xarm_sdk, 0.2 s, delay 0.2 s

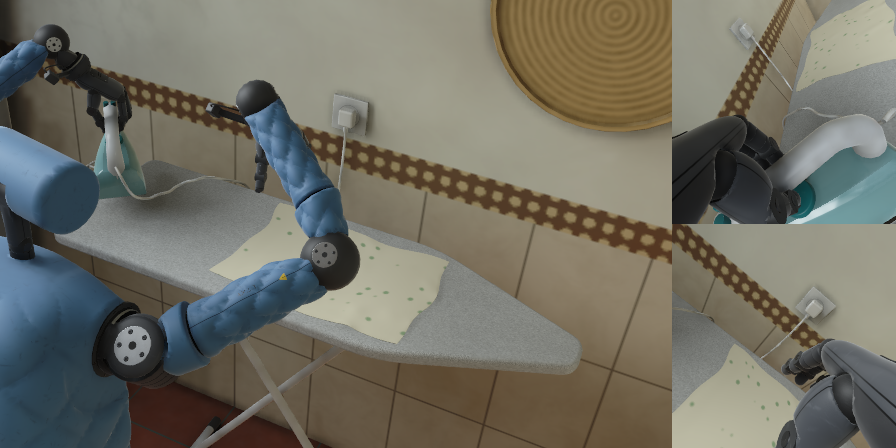R 544 -248 1130, 0 0 -100, 100 0 0, 96, tips 17 -13 122, 29 106 124, 6 107 125, -18 107 121. L 651 224 1043, 0 0 -100, -56 83 0, 6, tips 18 -36 122, 25 -60 124, 6 -57 123, -14 -60 120. Camera -645 -861 1930, 77 31 -56, 42 -91 7
right.set_servo_cartesian([543.7, -247.8, 1130.0, -179.8, 0.0, 90.0])
right.set_gripper_position(850)
right.move_thumb(16.8, -12.7, 121.9)
right.move_index(29.1, 105.9, 123.5)
right.move_middle(5.6, 107.0, 124.6)
right.move_ring(-18.0, 106.8, 121.1)
left.set_servo_cartesian([650.8, 223.8, 1043.0, -180.0, -0.1, -145.9])
left.set_gripper_position(49)
left.move_thumb(18.3, -36.5, 121.8)
left.move_index(24.7, -60.4, 124.0)
left.move_middle(5.6, -56.5, 123.0)
left.move_ring(-13.8, -60.4, 119.6)

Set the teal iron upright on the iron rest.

right.set_servo_cartesian([543.3, -247.9, 1130.2, -179.9, 0.0, 90.0])
left.set_servo_cartesian([630.0, 275.1, 1041.2, -179.9, -0.3, -163.5])
left.set_gripper_position(5)
left.move_thumb(21.2, -65.2, 107.9)
left.move_index(22.7, -37.5, 114.1)
left.move_middle(5.6, -49.8, 119.5)
left.move_ring(-13.8, -57.5, 118.6)
